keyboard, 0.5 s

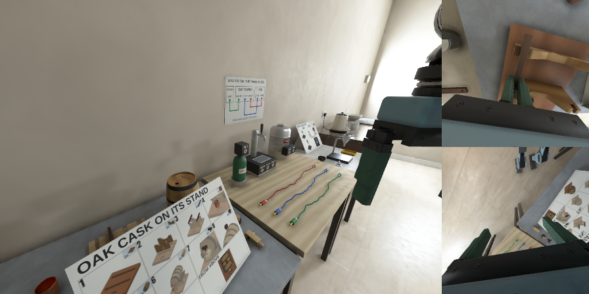R 247 128 174, 0 100 0, -100 0 0, 110. L -506 449 63, 1 100 -1, 91 0 42, 9. Base. Camera 566, 0 34 94, 100 0 0

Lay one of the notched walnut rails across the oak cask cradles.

L> a2 f4 w5 x9
